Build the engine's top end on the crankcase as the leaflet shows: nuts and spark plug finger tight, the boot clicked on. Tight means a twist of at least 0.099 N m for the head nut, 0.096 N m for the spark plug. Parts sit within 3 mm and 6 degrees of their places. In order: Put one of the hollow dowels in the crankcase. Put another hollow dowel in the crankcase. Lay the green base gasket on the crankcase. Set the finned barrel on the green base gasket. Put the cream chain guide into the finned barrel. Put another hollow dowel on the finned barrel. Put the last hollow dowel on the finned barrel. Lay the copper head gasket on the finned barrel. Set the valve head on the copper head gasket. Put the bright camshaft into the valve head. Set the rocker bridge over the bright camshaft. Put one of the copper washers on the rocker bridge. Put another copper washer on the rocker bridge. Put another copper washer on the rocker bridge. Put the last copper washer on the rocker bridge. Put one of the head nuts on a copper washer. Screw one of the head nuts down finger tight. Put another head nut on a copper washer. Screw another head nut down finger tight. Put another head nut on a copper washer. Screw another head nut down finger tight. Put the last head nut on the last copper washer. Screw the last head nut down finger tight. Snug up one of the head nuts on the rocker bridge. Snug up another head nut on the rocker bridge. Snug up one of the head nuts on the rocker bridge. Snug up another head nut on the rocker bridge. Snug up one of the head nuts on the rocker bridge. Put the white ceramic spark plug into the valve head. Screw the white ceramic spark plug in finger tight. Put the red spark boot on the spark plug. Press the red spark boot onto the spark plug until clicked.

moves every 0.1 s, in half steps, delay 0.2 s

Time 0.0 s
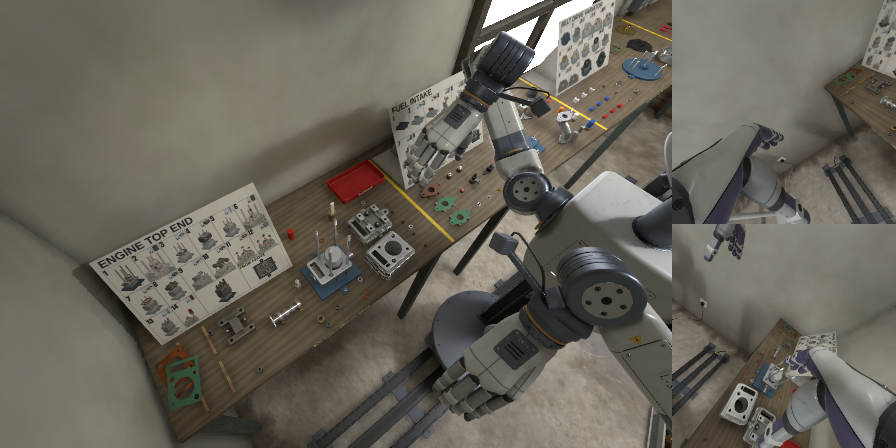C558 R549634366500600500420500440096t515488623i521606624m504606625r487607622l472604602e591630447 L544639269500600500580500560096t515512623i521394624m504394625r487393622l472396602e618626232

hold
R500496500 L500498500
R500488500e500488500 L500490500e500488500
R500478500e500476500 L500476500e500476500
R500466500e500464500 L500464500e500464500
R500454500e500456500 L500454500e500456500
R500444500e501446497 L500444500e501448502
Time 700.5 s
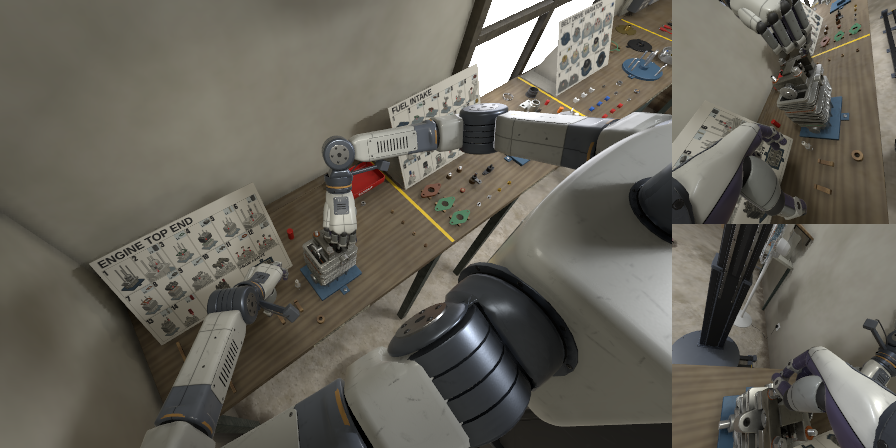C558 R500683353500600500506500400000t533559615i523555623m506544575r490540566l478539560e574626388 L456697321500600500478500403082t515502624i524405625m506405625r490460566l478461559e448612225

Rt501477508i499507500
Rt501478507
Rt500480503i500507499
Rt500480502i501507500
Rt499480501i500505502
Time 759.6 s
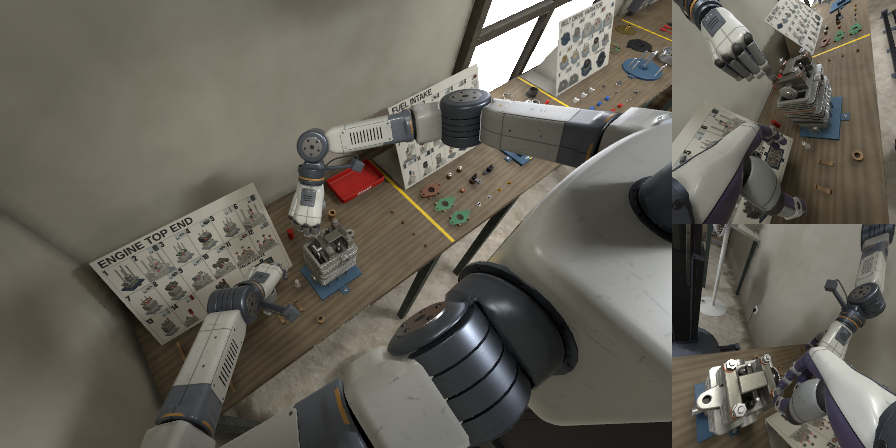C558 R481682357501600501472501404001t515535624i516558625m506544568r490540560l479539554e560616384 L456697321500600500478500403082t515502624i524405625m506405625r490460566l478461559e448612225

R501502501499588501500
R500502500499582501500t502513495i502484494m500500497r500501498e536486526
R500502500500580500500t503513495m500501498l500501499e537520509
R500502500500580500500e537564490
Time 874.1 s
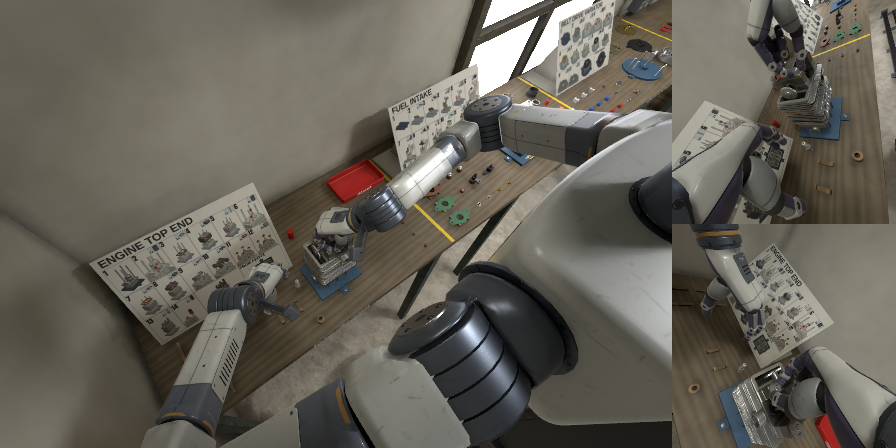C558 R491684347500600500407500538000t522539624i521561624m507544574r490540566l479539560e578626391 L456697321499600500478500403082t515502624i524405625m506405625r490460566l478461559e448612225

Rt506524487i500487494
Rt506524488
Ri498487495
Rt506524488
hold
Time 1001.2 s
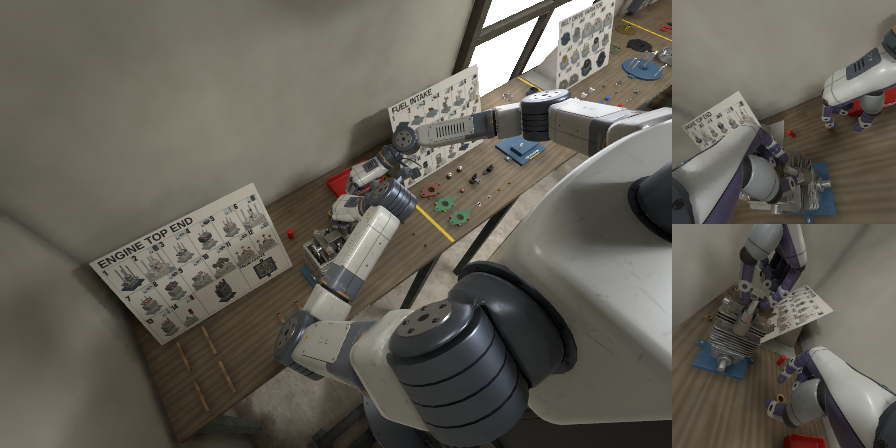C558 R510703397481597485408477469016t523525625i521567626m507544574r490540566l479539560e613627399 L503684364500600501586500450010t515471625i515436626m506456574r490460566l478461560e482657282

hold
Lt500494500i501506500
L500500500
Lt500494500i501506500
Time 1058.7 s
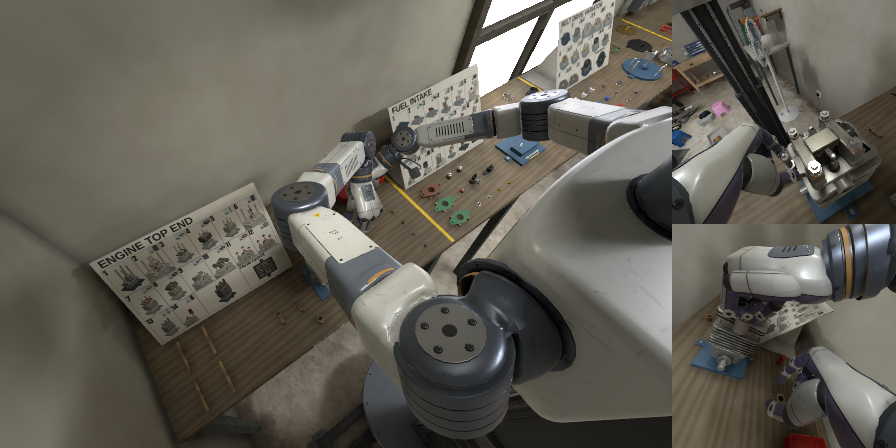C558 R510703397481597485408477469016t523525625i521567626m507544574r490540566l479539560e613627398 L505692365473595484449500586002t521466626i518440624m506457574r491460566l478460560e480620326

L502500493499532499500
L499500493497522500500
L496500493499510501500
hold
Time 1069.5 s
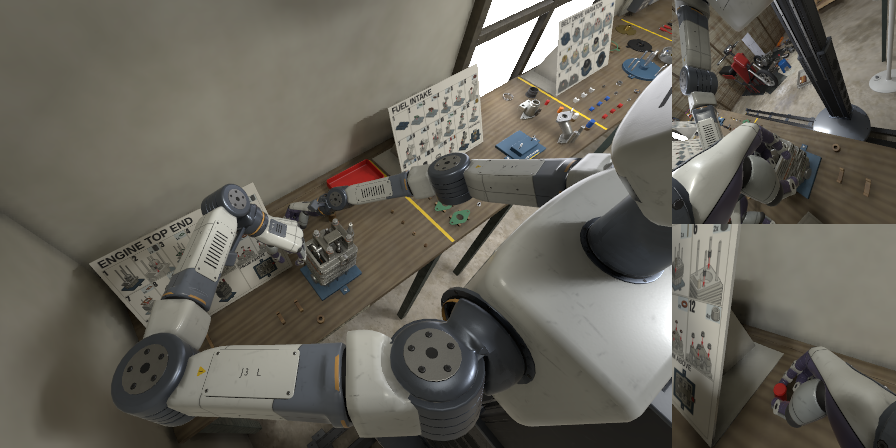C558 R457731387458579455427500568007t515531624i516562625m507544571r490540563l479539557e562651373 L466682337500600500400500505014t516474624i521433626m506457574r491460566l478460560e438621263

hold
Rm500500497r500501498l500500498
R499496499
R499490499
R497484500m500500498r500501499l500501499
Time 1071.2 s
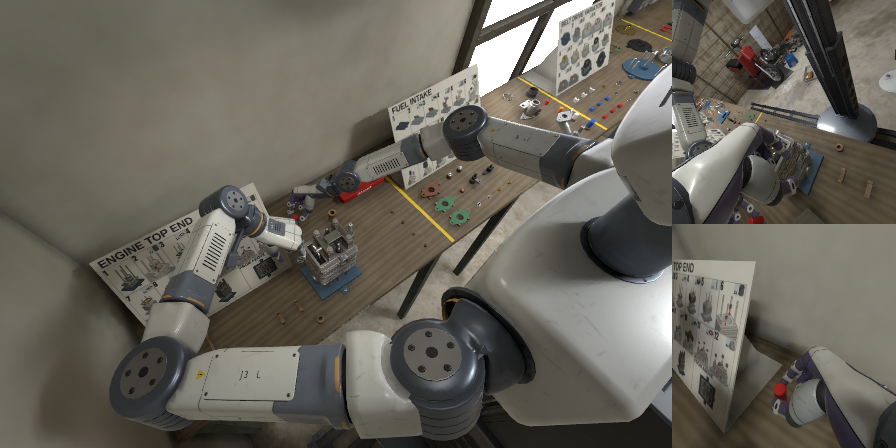C558 R463713389463579451420500560007t515531624i515562625m507544564r490542558l479541553e570633391 L465682338500600500400500496014t516474624i521433626m506457574r491460566l478460560e438621261

R539444509500480500500 L497500508500484500500
R542444504500480500500 L496500507500486500500
R544442497500480500500 L494500508500486500500
R544442491500480500500 L496500507500484500500
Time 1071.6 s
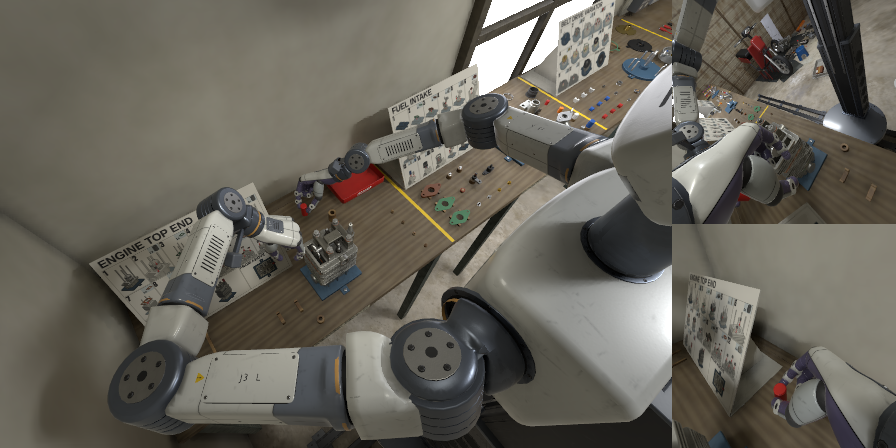C558 R471702391469579447414500550007t515531624i515562625m507544564r490542558l479541553e581631398 L464682339500600500401500486014t516474624i521433626m506457574r491460566l478460560e438621260

R541442488500478500500 L497500508500484500500
R540442484497478500500 L497500506500484500500
R539440482497478500500e535474516 L497500506500484500500
R536442480499478499500 L497502506500484500500
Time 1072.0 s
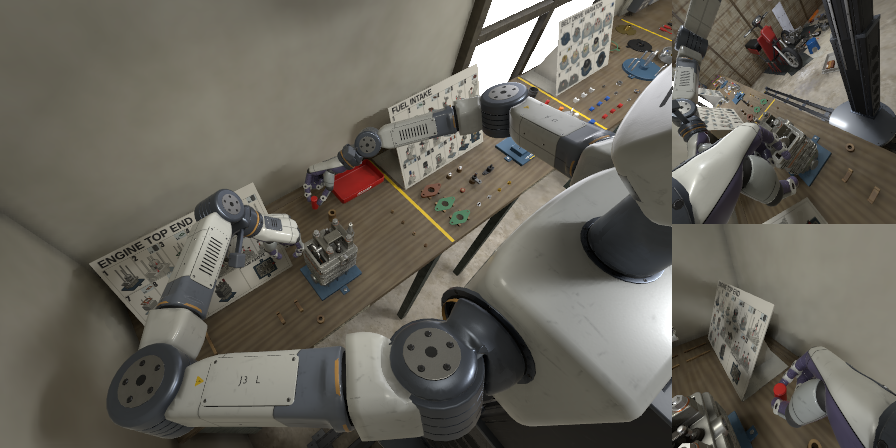C558 R479691389476579444408499539007t515531624i515562625m507544564r490542558l479541553e590627403 L464682341500600500403500476014t516474624i521433626m506457574r491460566l478460560e438621259

R534446478500478500500 L497502506501486501500
R537450475500478500500 L496500507501486501500
R539452471499478499500 L496498507500484500500
R539456466499480499500 L497498508500484500500
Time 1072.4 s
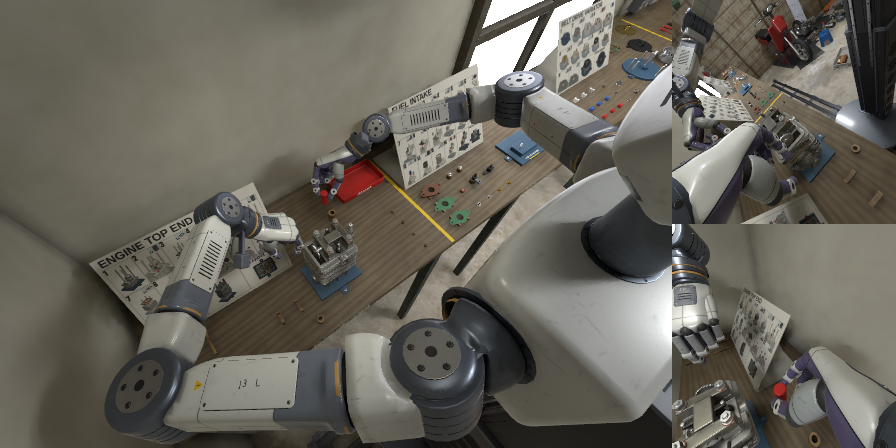C558 R487680385484579441403500525007t515531624i515562625m507544564r490542558l479541553e596622406 L463682342500600500406500466014t516474624i521433626m506457574r491460566l478460560e438621258

R536466463500482500500 L497500506500486500500
R533478457500484500500 L497500506500490500500
R531488457500486500500 L497502503500492500500
R528496457499488499500e514492503
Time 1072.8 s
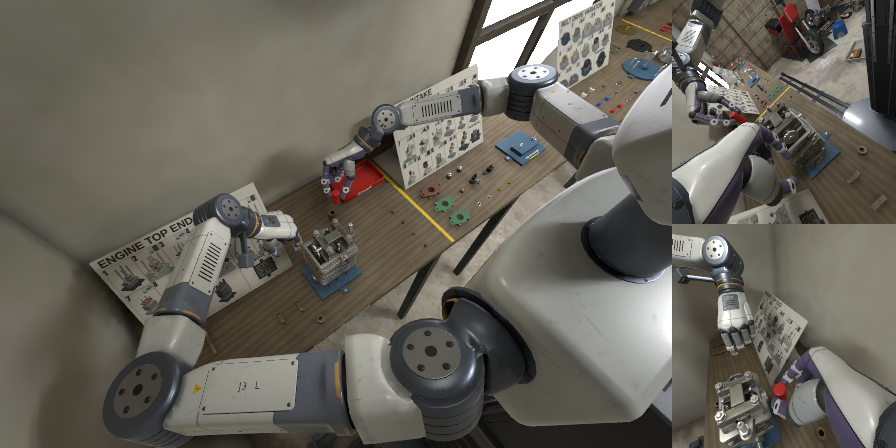C558 R494672379492579440401500513007t515531624i515562625m507544564r490542558l479541553e602618407 L462682343500600500410500457014t516474624i521433626m506457574r491460566l478460560e438621257

R525502462499490499500e511494503 L500502500500496500500
R521504467e510496502
R516504471499494501500e508500500
R515504475499494501500e506500500
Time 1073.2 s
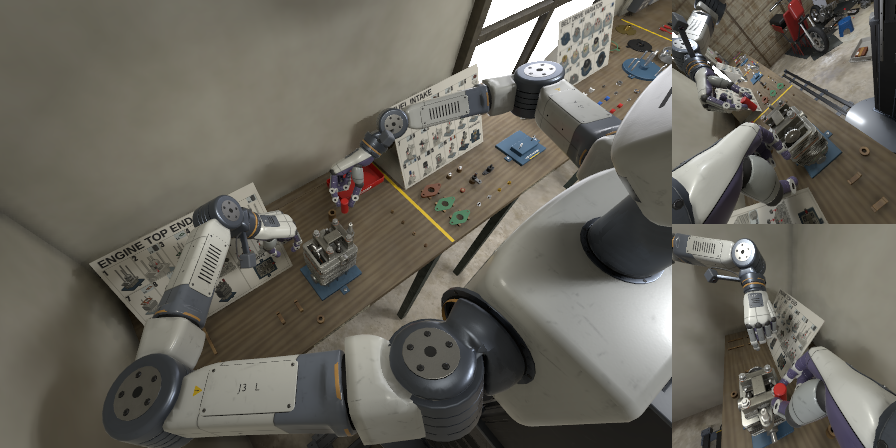C558 R500672371497579439400500505007t515531624i515562625m507544564r490542558l479541553e605617408 L462682344500600500411500454014t516474624i521433626m506457574r491460566l478460560e438621256

R512506480e503502500
R507504485500496500500e503502500
R506502489
R504500490
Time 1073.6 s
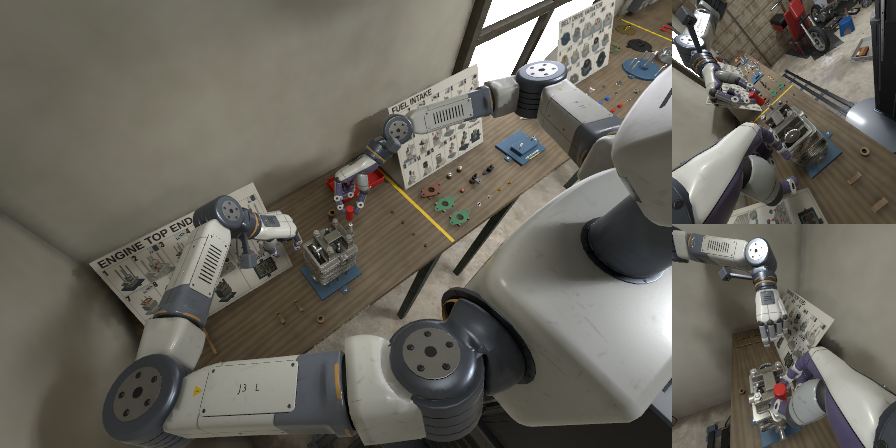C558 R502672366498579438400500502007t515531624i515562625m507544564r490542558l479541553e607617408 L462682344500600500411500454014t516474624i521433626m506457574r491460566l478460560e438621256

R502500493
hold
hold
hold
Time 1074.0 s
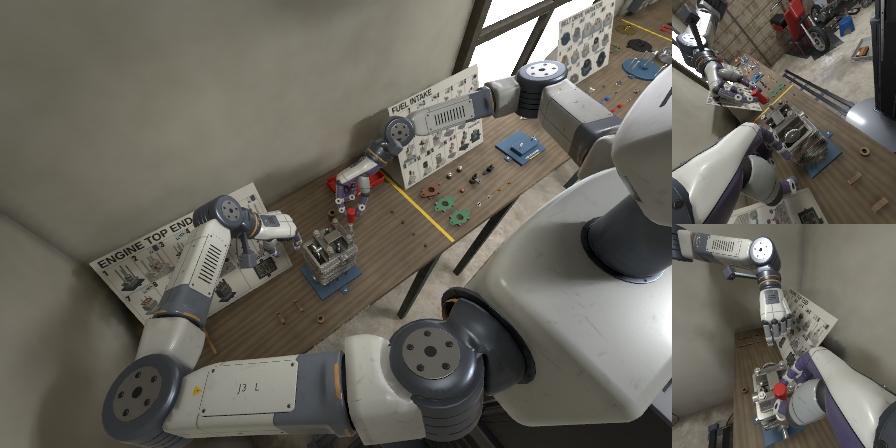C558 R503672365499579438400500501007t515531624i515562625m507544564r490542558l479541553e607617408 L462682344500600500411500454014t516474624i521433626m506457574r491460566l478460560e438621256

R501502499
R502504496501500501500
R502508496503500503500
R500508497503500503500
R501510499
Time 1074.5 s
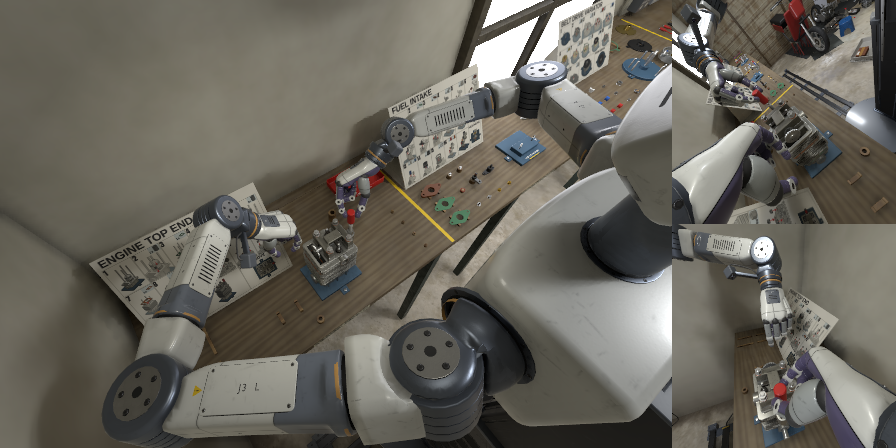C558 R503673364498579439400499501007t515531624i515562625m507544564r490542558l479541553e607617408 L462682344500600500411500454014t516474624i521433626m506457574r491460566l478460560e438621256

R503510497
R501512499
R500510497
hold
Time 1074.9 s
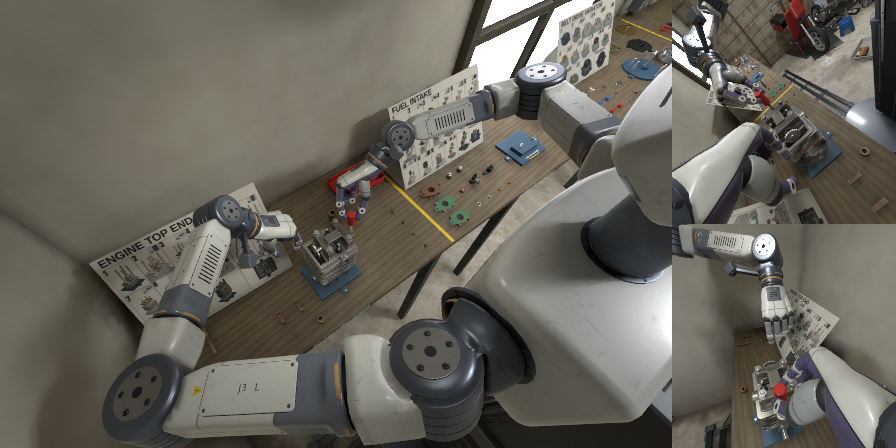C558 R503675364498580440400498501007t515531624i515562625m507544564r490542558l479541553e607618408 L462682344500600500411500454014t516474624i521433626m506457574r491460566l478460560e438621256

R500504500
hold
hold
hold
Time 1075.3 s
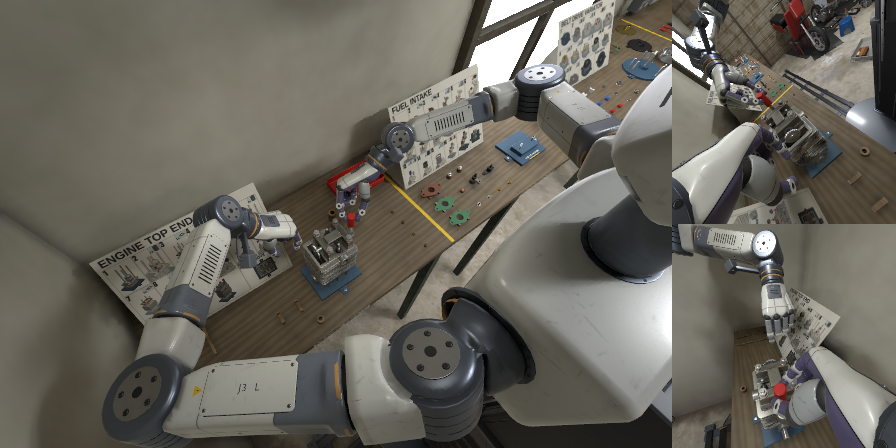C558 R503676364498580440400498501007t515531624i515562625m507544564r490542558l479541553e607619408 L462682344500600500411500454014t516474624i521433626m506457574r491460566l478460560e438621256

R500500503
R500502503499500501500
R500502506
R500504506497500503500
hold
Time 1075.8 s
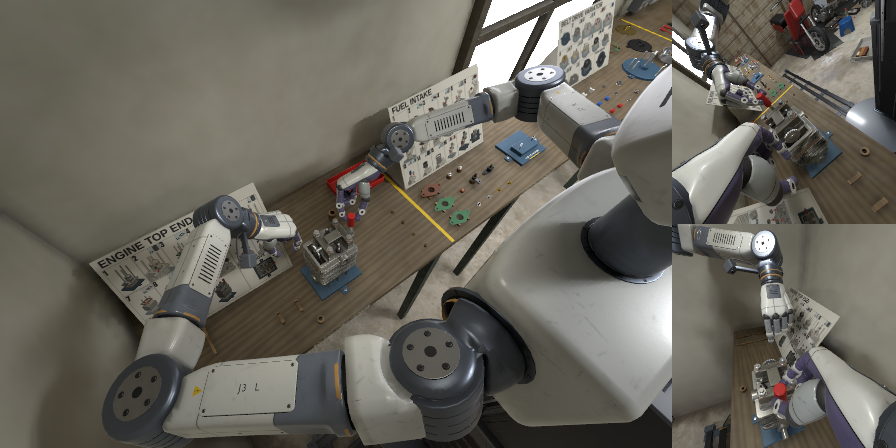C558 R503676364497579439400498501007t515531624i515562625m507544564r490542558l479541553e607619408 L462682344500600500411500454014t516474624i521433626m506457574r491460566l478460560e438621256

R500502503
R500502500
hold
R499502499
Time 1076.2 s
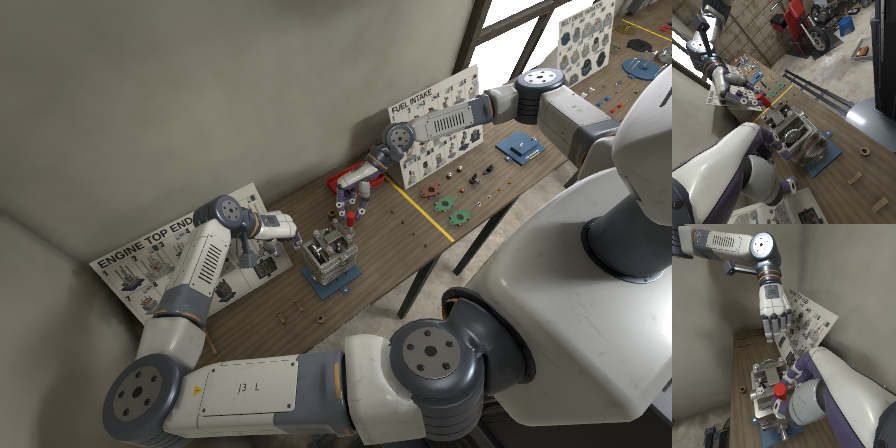C558 R503677365496579438400497501007t515531624i515562625m507544564r490542558l479541553e608621407 L462682344500600500411500454014t516474624i521433626m506457574r491460566l478460560e438621256

hold
hold
Rt501505499i500495499m499500501
Rt501504499i500496499m499500502r500500501l500500501
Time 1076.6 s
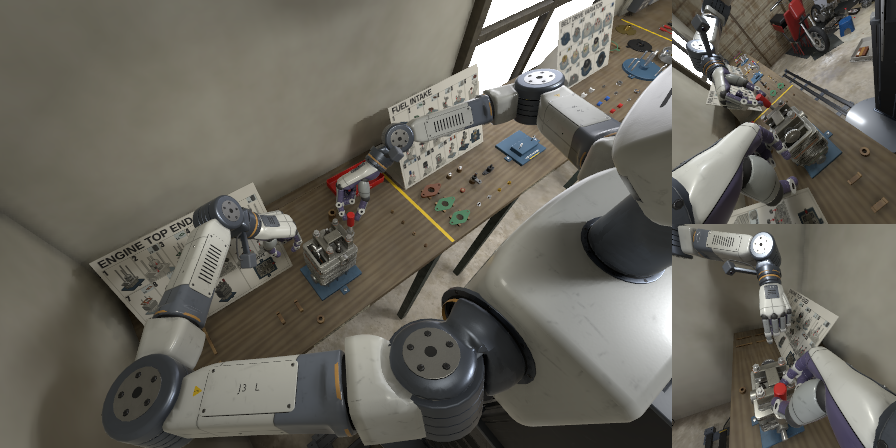C558 R503677365496579438400497501007t516531624i515562625m507544564r490542558l479541553e608621407 L462682344500600500411500454014t516474624i521433626m506457574r491460566l478460560e438621256

Rm500500503
Rr500500502
R501500499l500500501
R500500497
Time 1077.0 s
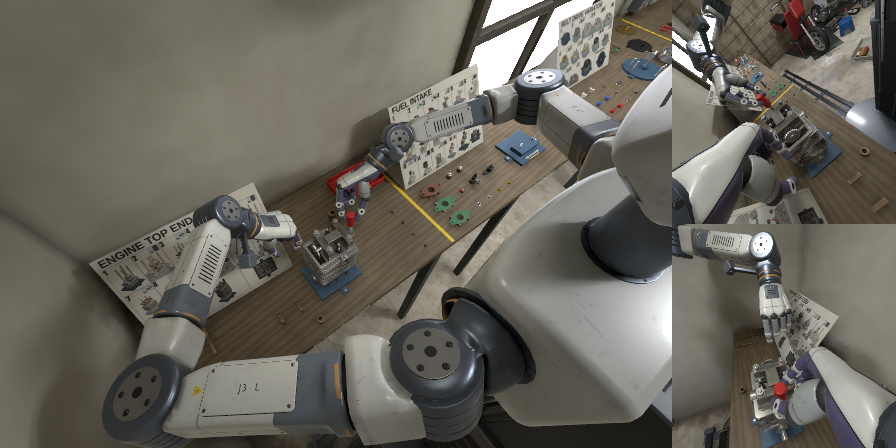C558 R503677365497579438400497501007t516531624i515562625m507544566r490542559l478541554e608621407 L462682344500600500411500454014t516474624i521433626m506457574r491460566l478460560e438621256

R500502497
hold
R500504500
R499504501
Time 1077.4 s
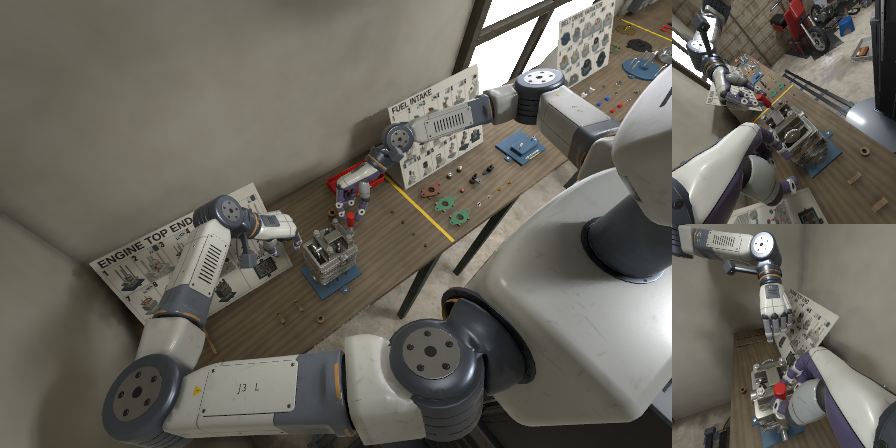C558 R503677365497579438400497501007t516531624i515562625m507544567r490542560l478541554e608621407 L462682344500600500411500454014t516474624i521433626m506457574r491460566l478460560e438621256

R499504501
R500504500
R500504500
Rt499503500i501495499m500500501
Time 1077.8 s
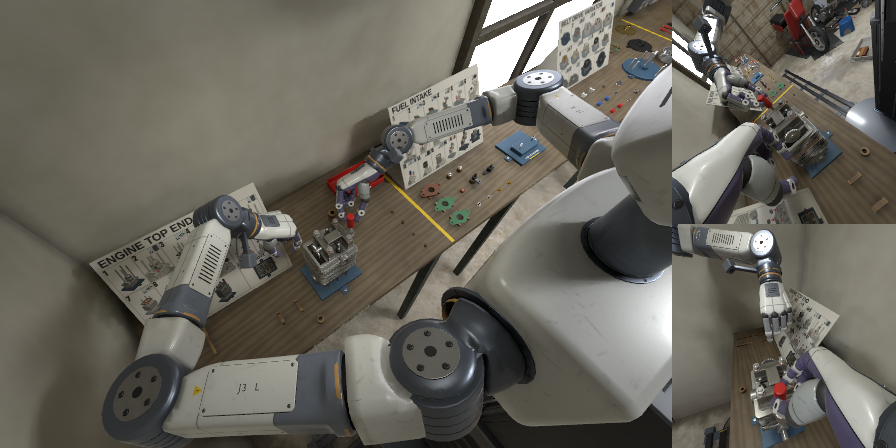C558 R503678365497579438400497501007t516531624i515562625m507544567r490542560l478541554e607622407 L462682344500600500411500454014t516474624i521433626m506457574r491460566l478460560e438621256

hold
hold
hold
R501500499t500505499
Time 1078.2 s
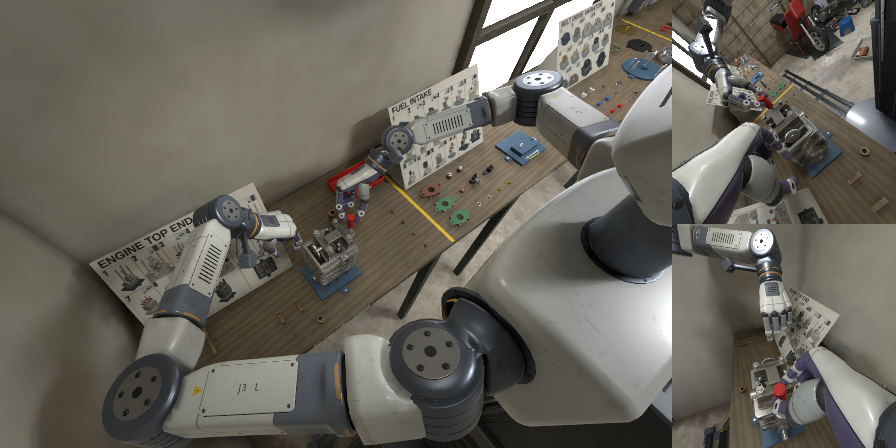C558 R503678365497579438400497501007t515531625i516562626m507544568r490542560l478541554e607622407 L462682344500600500411500454014t516474624i521433626m506457574r491460566l478460560e438621256

R501502499
R501506499
R500508500
R500510500
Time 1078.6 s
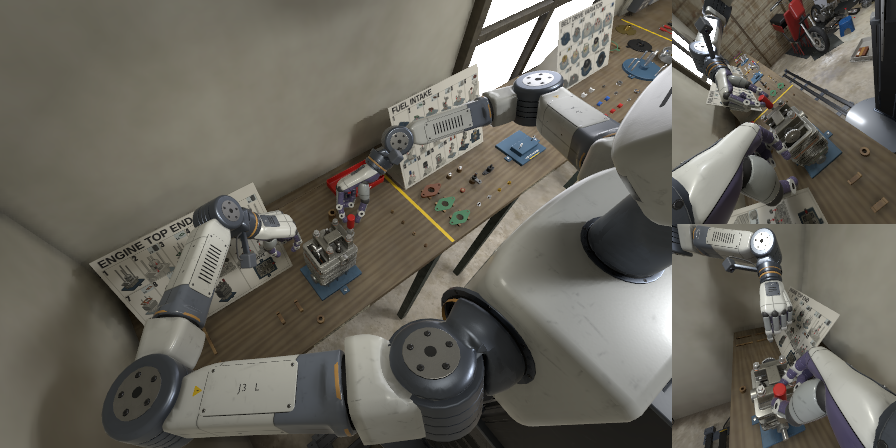C558 R503679364497579438400497501007t515531625i516562626m507544568r490542560l478541554e608622407 L462682344500600500411500454014t516474624i521433626m506457574r491460566l478460560e438621256

R500508500
R501510499
R500508500
R501508501
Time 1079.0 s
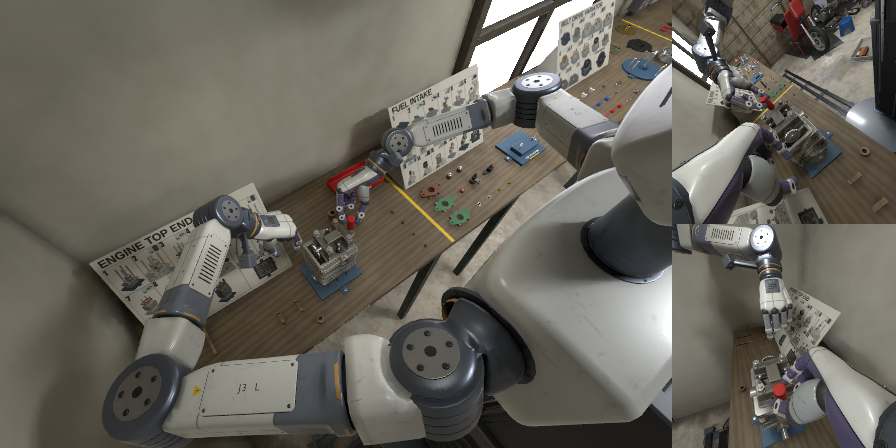C558 R503680364497579438400497501007t515531625i516562626m507544568r490542560l478541554e607623407 L462682344500600500411500454014t516474624i521433626m506457574r491460566l478460560e438621256

R501508501
R500508500t501505499
hold
R499504499
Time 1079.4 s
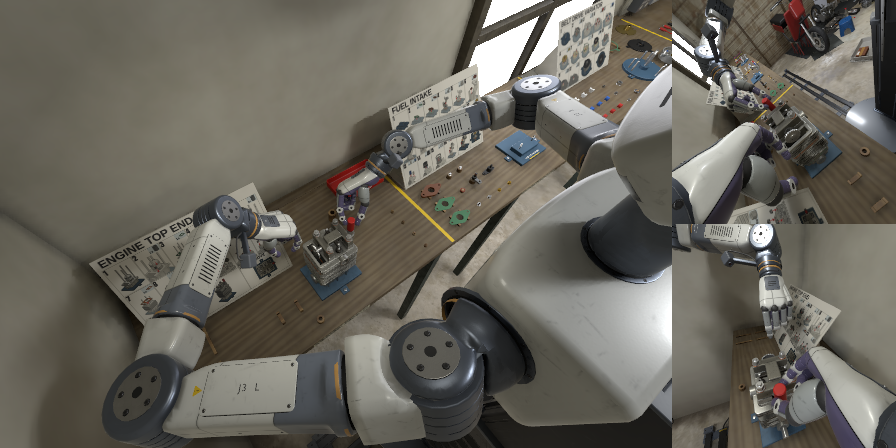C558 R503682364497579438400497501007t515531625i516562626m507544568r490542560l478541554e608624407 L462682344500600500411500454014t516474624i521433626m506457574r491460566l478460560e438621256

hold
hold
hold
R500502500
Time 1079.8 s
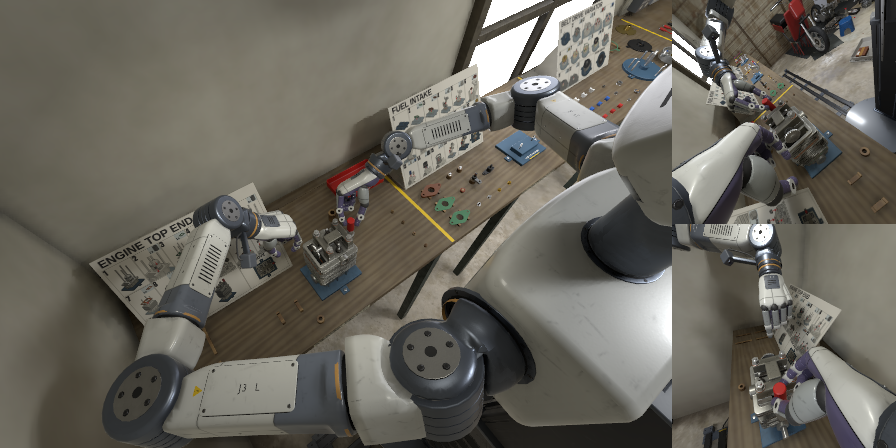C558 R503682364496579438400497501007t516531625i516562626m507544568r490542560l478541554e607625406 L462682344500600500411500454014t516474624i521433626m506457574r491460566l478460560e438621256

R500504500
R500506500
R500506500
hold
R500504500t500506498i500493498m500500499
